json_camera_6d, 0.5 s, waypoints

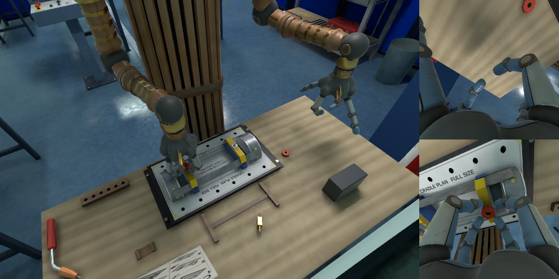R -95 98 856, 7 64 76, -82 -40 41, 45, tips 0 -33 179, 32 0 178, 0 32 178, -33 0 179. L 482 -115 942, 6 66 75, -90 36 -24, 31, tips 0 26 162, 146 0 157, 0 -25 163, -145 0 158. Base. Camera 813, -6 -66 -75
{"right": {"position": [-0.095, 0.098, 0.856], "rotation": [-0.566, 0.654, -0.502, -0.822, -0.399, 0.406], "gripper": 0.045, "thumb": [0.000, -0.033, 0.179], "index": [0.032, 0.000, 0.178], "middle": [0.000, 0.032, 0.178], "ring": [-0.033, 0.000, 0.179]}, "left": {"position": [0.482, -0.115, 0.942], "rotation": [0.425, 0.663, -0.616, -0.903, 0.358, -0.238], "gripper": 0.031, "thumb": [0.000, 0.026, 0.162], "index": [0.146, 0.000, 0.157], "middle": [0.000, -0.025, 0.163], "ring": [-0.145, 0.000, 0.158]}, "base": [0.000, 0.000, 0.000]}

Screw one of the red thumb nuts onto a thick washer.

{"right": {"position": [-0.095, 0.098, 0.855], "rotation": [0.147, 0.745, -0.650, -0.988, 0.144, -0.057], "gripper": 0.045, "thumb": [0.000, -0.032, 0.179], "index": [0.032, 0.000, 0.178], "middle": [0.000, 0.032, 0.178], "ring": [-0.032, 0.000, 0.179]}, "left": {"position": [0.482, -0.115, 0.941], "rotation": [0.424, 0.663, -0.616, -0.903, 0.356, -0.239], "gripper": 0.032, "thumb": [0.000, 0.026, 0.162], "index": [0.146, 0.000, 0.158], "middle": [0.000, -0.026, 0.162], "ring": [-0.146, 0.000, 0.158]}, "base": [0.000, 0.000, 0.000]}
